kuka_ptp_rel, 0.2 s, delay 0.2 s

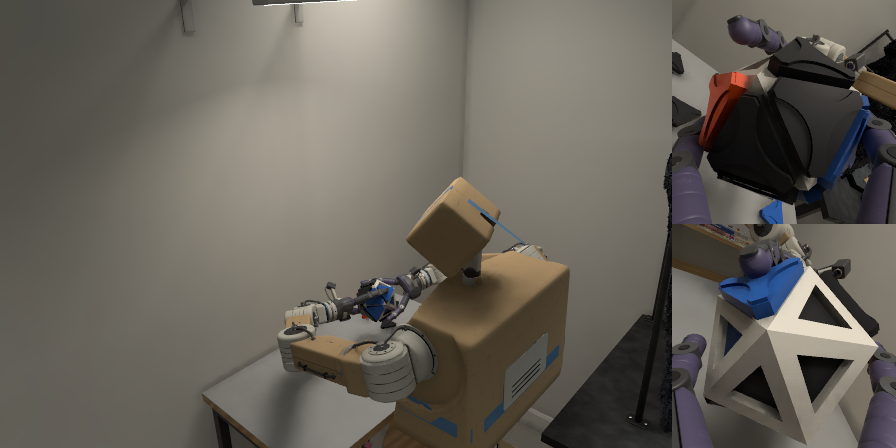R joints 42 62 -54 108 -20 27 125, 434 -155 170, 32 94 -14, 89 -24 40, 126, tips 0 -74 146, 0 75 146. L joints 76 3 -94 51 -10 53 -156, 437 -144 172, -25 -96 -11, -65 8 75, 116, tips 0 66 148, 0 -66 148. Torso joints 466. Base. Camera -529 935 1020, 67 -64 -38, -71 -70 -5

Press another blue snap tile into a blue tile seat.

R: PTP_REL {A1 -0.38, A2 0.82, A3 0.25, A4 0.12, A5 0.22, A6 0.70, A7 0.08}
L: GRIP(100.4)
